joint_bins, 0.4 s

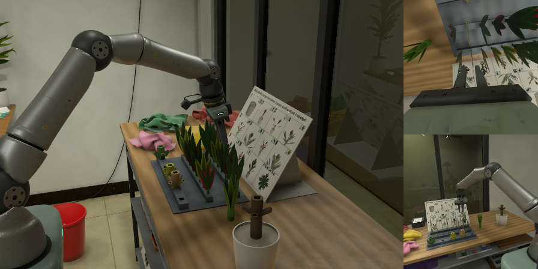R joints -36 41 -18 73 7 55 24, 648 270 194, 23 -1 -97, 7 100 1, 20. Torso joints 505. Base. Camera 230 -918 703, 26 89 -37, 96 -29 -2

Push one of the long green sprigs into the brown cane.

120 142 130 110 124 128 133 47 128 128 128 128
